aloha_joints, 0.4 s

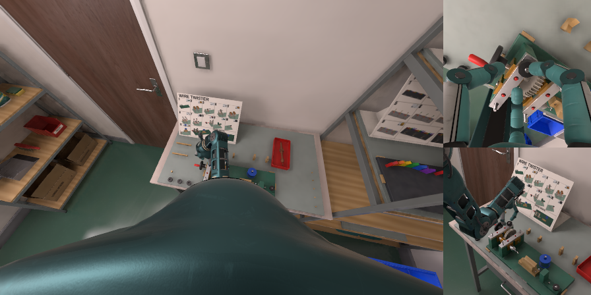R joints -6 13 89 39 -93 106, 461 110 143, 1 0 -100, -7 -100 0, 40, tips 0 -28 153, 24 14 152, -25 14 152. Torso joints 841. Base. Camera 97 4 919, 50 3 -87, 7 -100 0
[-0.107, 0.234, 1.553, 0.683, -1.617, 1.844, 0.27, 0.000, -0.028, 0.153, 0.024, 0.014, 0.152, -0.025, 0.014, 0.152, 0.841, 0.000, 0.000, 0.000]

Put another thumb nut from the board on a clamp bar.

[-0.283, 0.189, 1.622, 0.675, -1.617, 1.893, 0.27, 0.000, -0.028, 0.153, 0.024, 0.014, 0.152, -0.025, 0.014, 0.152, 0.841, 0.000, 0.000, 0.000]
